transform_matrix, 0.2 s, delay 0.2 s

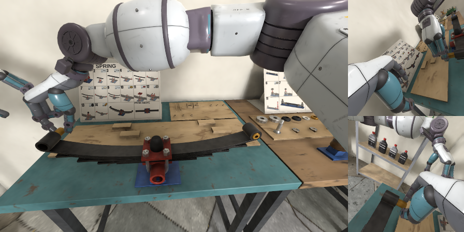R 621 313 152, -9 5 -99, 1 100 5, 9, tips 22 36 153, 24 76 155, 8 54 85. L 711 493 185, 17 -20 -97, -63 73 -26, 57, tips 21 -19 153, 30 -97 155, 6 -96 155. Base. Head -4 31. Camera 271 -6 389, 85 -6 -52, -7 -100 0
right matrix: -0.996 0.014 -0.090 0.621 0.009 0.999 0.049 0.313 0.090 0.048 -0.995 0.152; gripper: 0.009; thumb: 0.022 0.036 0.153; index: 0.024 0.076 0.155; middle: 0.008 0.054 0.085
left matrix: -0.758 -0.629 0.170 0.711 -0.652 0.732 -0.198 0.493 0.000 -0.261 -0.965 0.185; gripper: 0.057; thumb: 0.021 -0.019 0.153; index: 0.030 -0.097 0.155; middle: 0.006 -0.096 0.155
base: 0.000 0.000 0.000
head: -0.070 0.542

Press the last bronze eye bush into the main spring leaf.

right gripper: 0.014; thumb: 0.022 0.033 0.153; index: 0.023 0.082 0.155; middle: 0.008 0.054 0.087
